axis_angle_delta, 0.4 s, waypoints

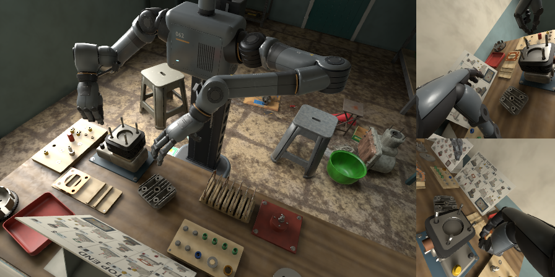R 493 -188 201, -6 5 -100, 90 43 -3, 0, tips 17 35 124, 24 57 125, 6 44 69, -13 41 62. L 503 141 244, 0 0 -100, -83 56 0, 96, tips 16 29 114, 31 -122 114, 6 -122 115, -20 -122 112. Base. Camera 946 400 832, -65 -24 -72, -43 90 9

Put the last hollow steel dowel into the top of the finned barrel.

right position: 0.7 4.4 1.8; rotation: 0.93 -0.20 0.30 0.3; thumb: 0.1 0.5 -0.1; index: -0.1 -0.6 -0.2; middle: 0.0 0.0 0.0; ring: 0.0 0.0 0.0
left position: 0.0 0.0 0.0; rotation: -0.90 0.42 -0.09 0.1; thumb: 0.0 0.0 0.0; index: 0.0 0.0 0.0; middle: 0.0 0.0 0.0; ring: 0.0 0.0 0.0
base: 0.0 0.0 0.0
